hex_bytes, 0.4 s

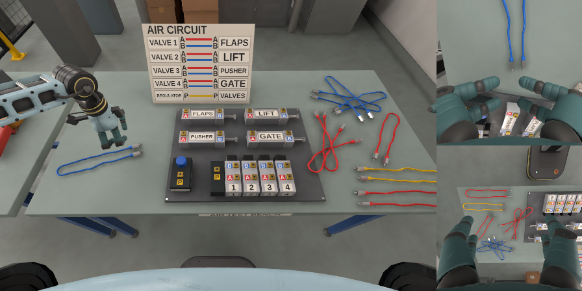R 464 274 242, 0 100 0, -100 0 0, 112, tips 19 -66 131, 19 66 131, -19 66 131, -19 -66 131. L -307 529 372, 6 100 2, -22 -1 98, 24, tips 19 20 109, 19 -20 109, -19 -20 109, -19 20 109. Base. Head 0 57. Camera 1478, 0 84 54, 100 0 0

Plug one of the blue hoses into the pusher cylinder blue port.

7FC80080180080080000080080080080080080080080080080080080089B8499BC82786C72AC68800800800800800800800800800800800800800800800800800
